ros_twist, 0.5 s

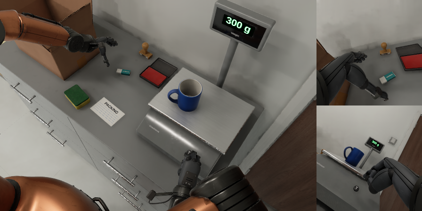R 474 -166 967, 70 43 -58, 64 1 77, 0, tips 18 37 68, 15 39 104, 5 36 63, -8 33 56. L 656 327 959, 22 -40 -89, -88 -48 0, 81, tips 13 21 98, 18 -99 98, 4 -100 99, -10 -100 96. Camera 174 -274 1705, 44 33 -83, 61 -79 1

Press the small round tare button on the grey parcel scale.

right_twist: {linear: {x: 0.010, y: 0.001, z: -0.017}, angular: {x: -0.08, y: -0.05, z: 0.03}}
right_gripper: {position: 0.000}
right_thumb: {thumb_x: 0.000, thumb_y: 0.000, thumb_z: 0.000}
right_index: {index_x: 0.000, index_y: 0.000, index_z: 0.000}
right_middle: {middle_x: 0.000, middle_y: 0.000, middle_z: 0.000}
right_ring: {ring_x: 0.000, ring_y: 0.000, ring_z: 0.000}
left_twist: {linear: {x: 0.001, y: 0.005, z: -0.036}, angular: {x: 0.05, y: 0.03, z: -0.02}}
left_gripper: {position: 0.081}
left_thumb: {thumb_x: 0.000, thumb_y: 0.000, thumb_z: 0.000}
left_index: {index_x: 0.000, index_y: 0.000, index_z: 0.000}
left_middle: {middle_x: 0.000, middle_y: 0.000, middle_z: 0.000}
left_ring: {ring_x: 0.000, ring_y: 0.000, ring_z: 0.000}
